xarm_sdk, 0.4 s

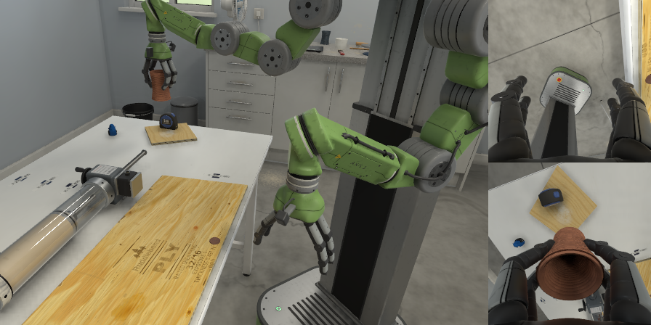R 337 -693 228, -1 1 -100, -50 86 2, 40, tips 19 -28 146, 18 28 147, -18 28 146, -18 -27 146. L 373 133 89, 0 0 -100, 42 -91 0, 126, tips 18 74 147, 18 -74 147, -18 -74 147, -18 74 147. Camera 780 540 567, -50 -74 -45, -84 54 5
right.set_servo_cartesian([337.1, -693.4, 228.2, 179.1, 0.2, -149.8])
right.set_gripper_position(270)
right.move_thumb(18.9, -28.1, 146.3)
right.move_index(18.4, 27.9, 146.5)
right.move_middle(-18.4, 28.3, 146.4)
right.move_ring(-18.4, -27.4, 146.0)
left.set_servo_cartesian([373.3, 132.5, 88.9, -179.8, -0.2, 24.8])
left.set_gripper_position(850)
left.move_thumb(18.4, 74.0, 146.6)
left.move_index(18.4, -74.1, 146.5)
left.move_middle(-18.4, -74.1, 146.5)
left.move_ring(-18.4, 74.1, 146.5)

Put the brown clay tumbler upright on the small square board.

right.set_servo_cartesian([333.2, -713.8, 233.7, 179.9, 0.0, -149.8])
right.set_gripper_position(170)
right.move_thumb(18.5, -17.1, 143.1)
right.move_index(18.4, 11.8, 142.1)
right.move_middle(-18.4, 11.3, 141.6)
right.move_ring(-18.4, -11.8, 141.5)
left.set_servo_cartesian([373.3, 132.9, 88.7, -179.8, -0.1, 24.8])
